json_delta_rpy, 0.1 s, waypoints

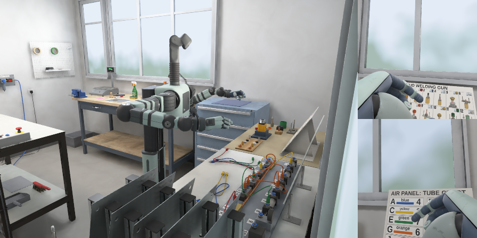R 446 -389 317, 56 72 -41, 81 -37 46, 17, tips 12 19 104, 13 60 105, 6 36 62, -8 34 55. L 449 384 319, 55 -72 -42, -81 -36 -45, 17, tips 13 -19 105, 13 -60 105, 6 -37 62, -8 -34 55. Base. Camera 588 -1508 632, -31 92 -25, 95 32 -1

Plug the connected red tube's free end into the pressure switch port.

{"right": {"position": {"x": 1.3, "y": 2.5, "z": 0.0}, "rotation": {"roll": -0.5, "pitch": 0.1, "yaw": 0.0}, "thumb": {"thumb_x": 0.1, "thumb_y": -0.1, "thumb_z": 0.0}, "index": {"index_x": -0.4, "index_y": -0.6, "index_z": 0.0}, "middle": {"middle_x": 0.0, "middle_y": 0.1, "middle_z": -0.6}, "ring": {"ring_x": 0.0, "ring_y": -0.1, "ring_z": -0.1}}, "left": {"position": {"x": 1.3, "y": 2.5, "z": 0.0}, "grip": 0.22, "thumb": {"thumb_x": -0.2, "thumb_y": 0.9, "thumb_z": -0.2}, "index": {"index_x": -0.1, "index_y": -1.4, "index_z": 0.4}, "middle": {"middle_x": 0.0, "middle_y": 0.0, "middle_z": 0.1}, "ring": {"ring_x": 0.0, "ring_y": -0.1, "ring_z": -0.5}}, "base": {"forward": -2.4, "left": -20.9, "turn_left": -3.8}}
